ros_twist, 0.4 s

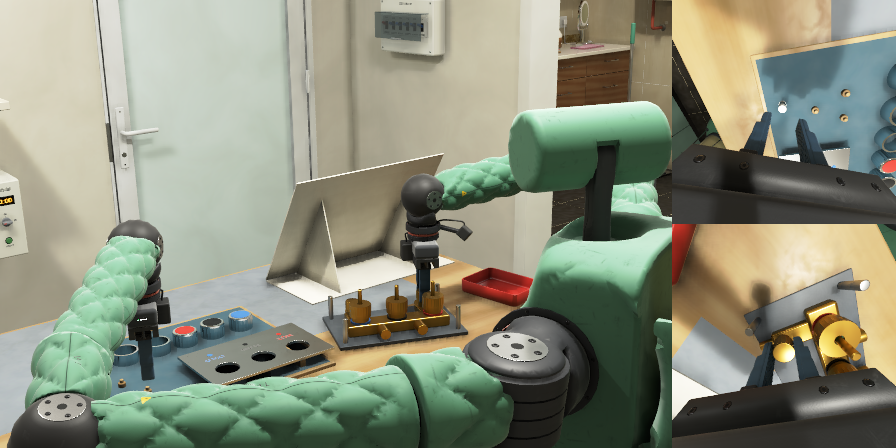R 518 -323 53, 0 0 -100, -62 79 0, 27. L 708 270 88, 0 0 -100, 74 -68 0, 35. Camera -335 1214 737, 55 -79 -29, -83 -56 -3

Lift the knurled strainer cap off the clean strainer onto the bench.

right_twist: {linear: {x: -0.001, y: 0.000, z: 0.009}, angular: {x: 0.00, y: 0.00, z: 0.00}}
right_gripper: {position: 0.000}
left_twist: {linear: {x: 0.000, y: 0.000, z: 0.000}, angular: {x: 0.00, y: 0.00, z: 0.00}}
left_gripper: {position: 0.035}
